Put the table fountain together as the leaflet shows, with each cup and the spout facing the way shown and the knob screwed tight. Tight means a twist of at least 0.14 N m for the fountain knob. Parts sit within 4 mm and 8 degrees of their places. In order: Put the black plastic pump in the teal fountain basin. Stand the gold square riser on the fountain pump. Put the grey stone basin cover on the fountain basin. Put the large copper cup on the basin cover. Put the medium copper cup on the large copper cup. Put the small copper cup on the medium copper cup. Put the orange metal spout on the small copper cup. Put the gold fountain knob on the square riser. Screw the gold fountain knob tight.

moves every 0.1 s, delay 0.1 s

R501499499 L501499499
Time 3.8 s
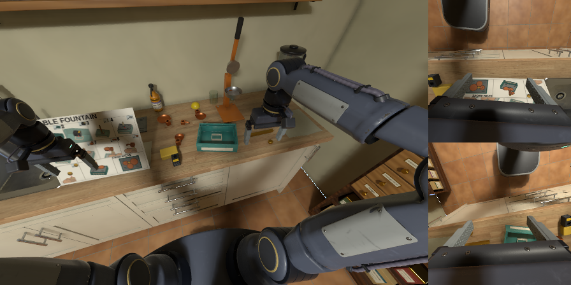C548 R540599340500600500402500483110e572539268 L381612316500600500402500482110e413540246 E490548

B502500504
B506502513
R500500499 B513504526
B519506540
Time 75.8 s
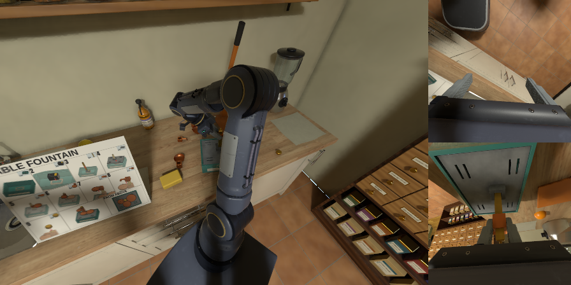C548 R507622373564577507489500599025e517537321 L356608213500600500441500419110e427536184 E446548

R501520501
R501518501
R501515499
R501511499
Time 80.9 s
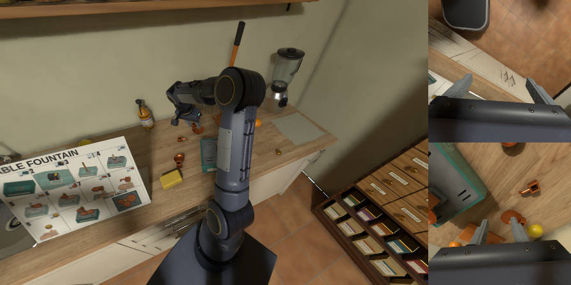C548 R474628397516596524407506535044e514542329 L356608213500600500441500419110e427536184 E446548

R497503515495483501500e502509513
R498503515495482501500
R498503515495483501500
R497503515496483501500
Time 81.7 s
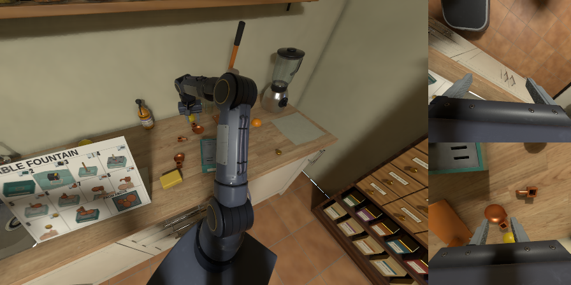C548 R471631410503599514401505484044e513550340 L356608213500600500441500419110e427536183 E446548

R497503515496483501500
R498505515496484501500
R498507515496484500500
R499511515496485500500
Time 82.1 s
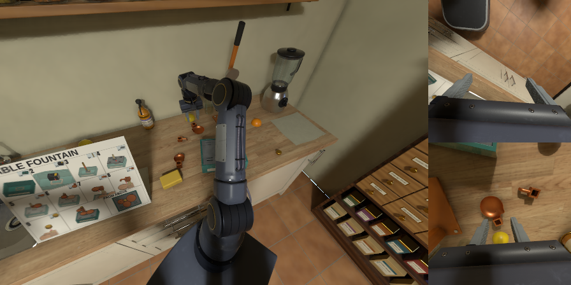C548 R470633417499600507408502460044e512556347 L356608213500600500441500419110e427536183 E446548

R499513515497487500500
R499516515498489499500
R498517514498490498500
R499516512498492499500
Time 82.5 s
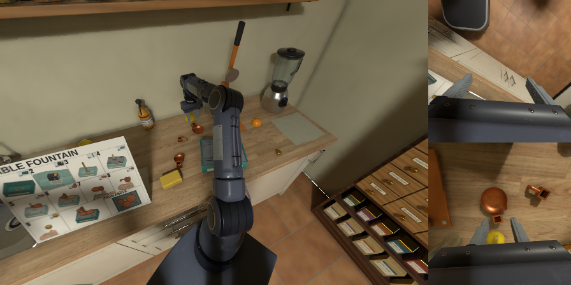C548 R469640423499600502417500444044e509566354 L356608213500600500441500419110e427536183 E446548

R500513510499494499500
R501508507500496499500
R500505504500497500500
hold
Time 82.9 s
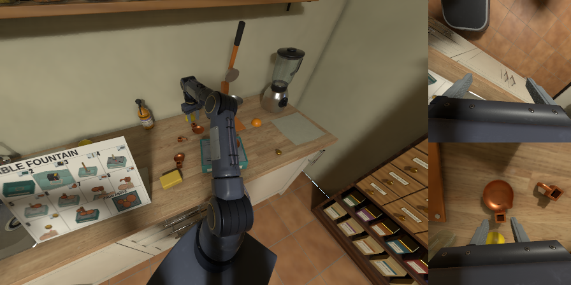C548 R469645427500600500422500437044e506573359 L356608213500600500441500419110e427536183 E446548

hold
hold
R500500499
R500502499
R500506498
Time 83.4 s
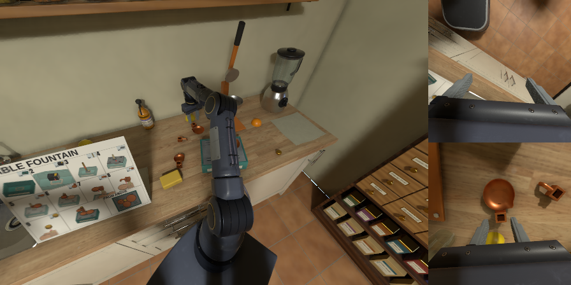C548 R469645428500600500423500436044e505574359 L356608213500600500441500419110e427536183 E446548

R500509498
R500511498
R499512498500500499500
R500511498
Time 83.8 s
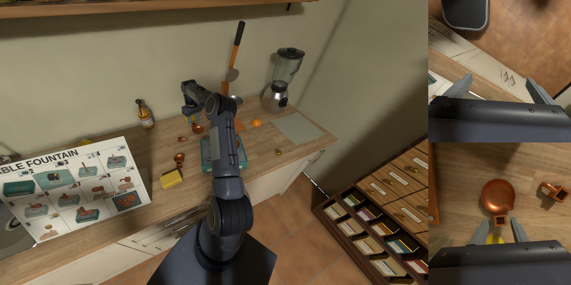C548 R468650427500600500423500437044e505575360 L356608213500600500441500419110e427536183 E446548

R499508498
R501506499
R501504499
hold
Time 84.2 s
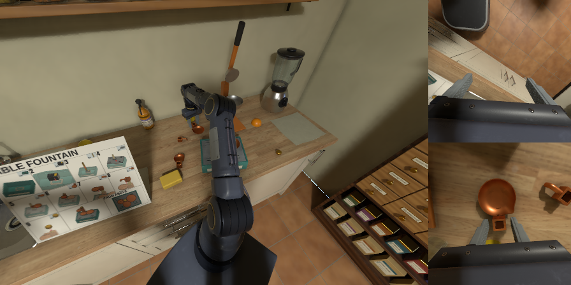C548 R468653427501600500423501436044e505576360 L356608213500600500441500419110e427536183 E446548

hold
hold
R500499499500500500460
R500499499500500500460
R500499499500500500460
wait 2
R501499499500500500468
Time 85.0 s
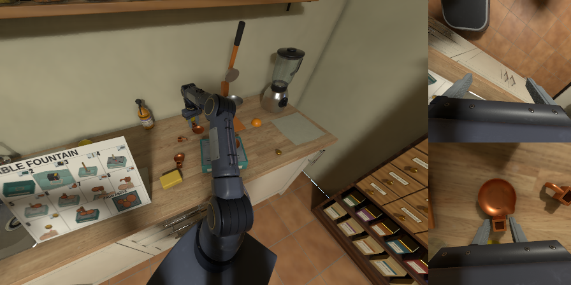C548 R468654427501600500423501437032e505577360 L356608213500600500441500419110e427536183 E446548

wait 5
R500499499
hold
hold
R501497499
R501494499
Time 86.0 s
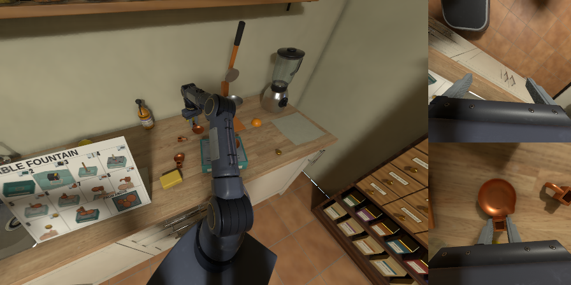C548 R468654427501600500423501437025e505577361 L356608213500600500441500419110e427536183 E446548

R501488498
R501483496
R503476493500501500500
R505471491500502500500
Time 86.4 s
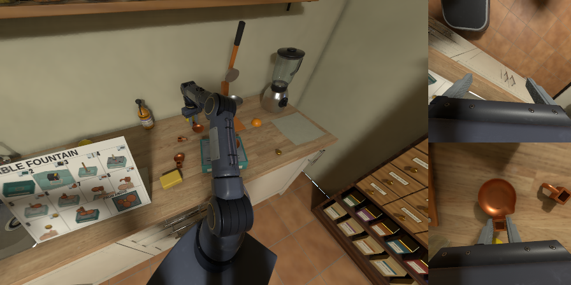C548 R468650426501600500423501436025e505575359 L356608213500600500441500419110e427536183 E446548

R506466488500503500500e509482490
R507464486500504500500
R510463483500505499500
R512462480499507500500
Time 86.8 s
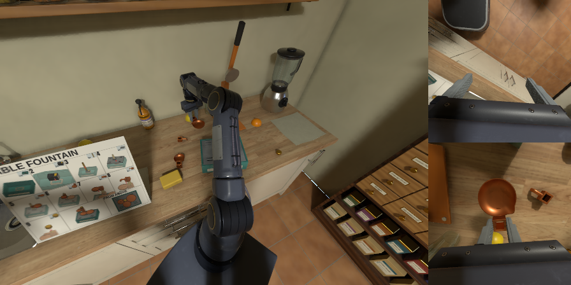C548 R470637422501600500420501440025e509567355 L356608213500600500441500419110e427536183 E446548

R513462478499507500500
R515460477500507500500
R514460477500507500500
R514460477500508500500
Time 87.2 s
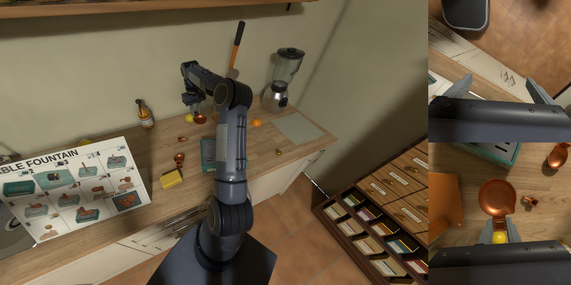C548 R475621414501600500415501448025e514556346 L356608213500600500441500419110e427536183 E446548

R513462477499508500500
R514464478499507500500
R516470476500507500500
R519476473500508500500
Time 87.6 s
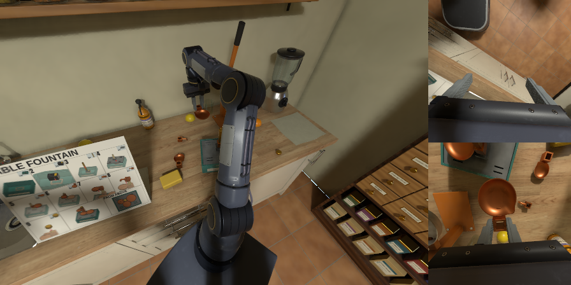C548 R481605405501600500409501458025e518547336 L356608213500600500441500419110e427536183 E446548

R522484471500508500500
R524491470499508500500
R525496470499509500500
R526499469500509500500
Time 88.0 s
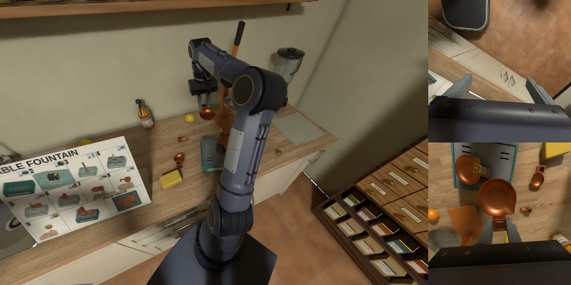C548 R489598393501600500405501468025e524540323 L356608213500600500441500419110e427536184 E446548

R526500468500509500500
R525501469500508499500
R522502472499507500500
R519503476499506500500
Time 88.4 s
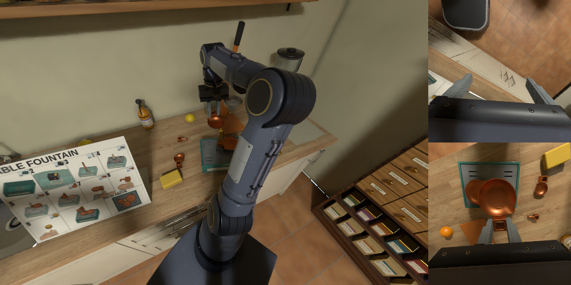C548 R500598380501600500402501481025e528534308 L355608213500600500441500419110e427536184 E446548

R514505482500505500500
R510508488500503500500
R506509494
R502509498
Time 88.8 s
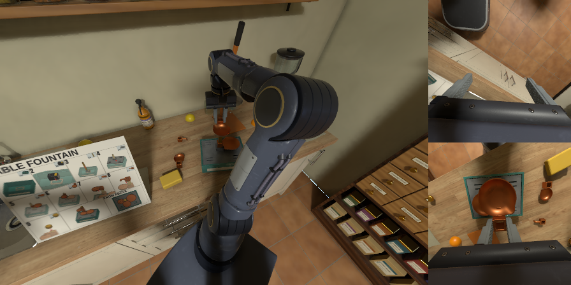C548 R506601373501600500401501488025e529533299 L355608213500600500441500419110e426536184 E446548

R500508499
R500507499
R501505499
R501503499
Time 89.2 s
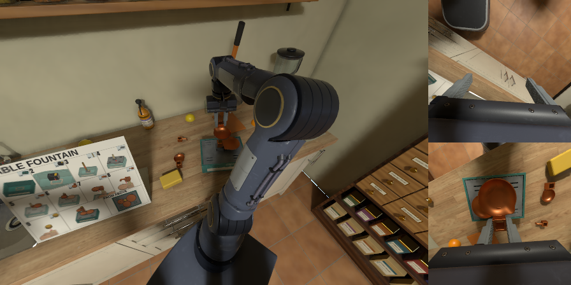C548 R506605372501600499401501488025e529533299 L355608213500600500441500419110e427536184 E446548

hold
hold
hold
R501499500500501500500
R501500500
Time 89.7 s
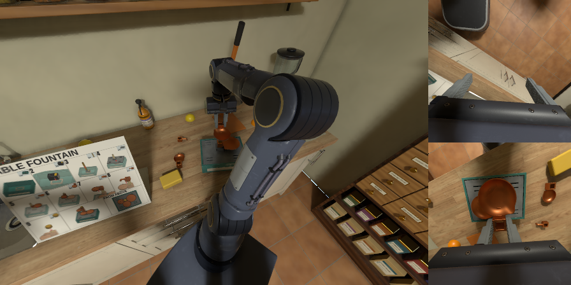C548 R506606372501600499401501488025e529533299 L355608213500600500441500419110e427536184 E446548

R502501500
R502502500
R502503500
R502504499
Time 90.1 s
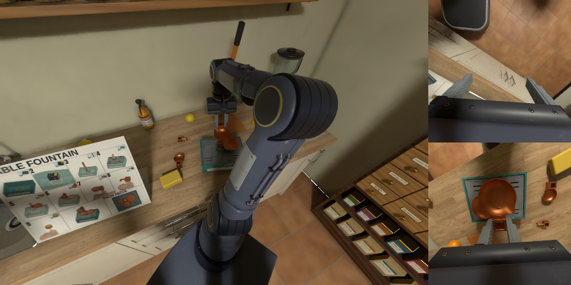C548 R507606372501600499401501489025e529533299 L355608213500600500441500419110e427536184 E446548

R501505499
R501505499
R501506499
R501508499
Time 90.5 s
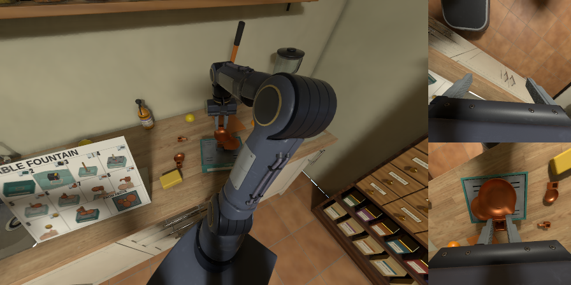C548 R507609372501600499401501489025e529533300 L355608213500600500441500419110e427536184 E446548

R500510500
R500511500
R501513500
R501515499
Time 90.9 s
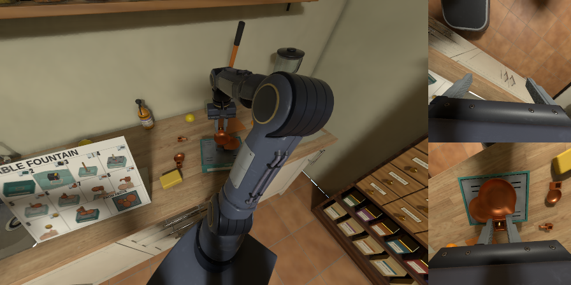C548 R507614373501600499401501489025e529533301 L355608213500600500441500419110e427536184 E446548

R501518499
R501518499
R501518499
R501516499
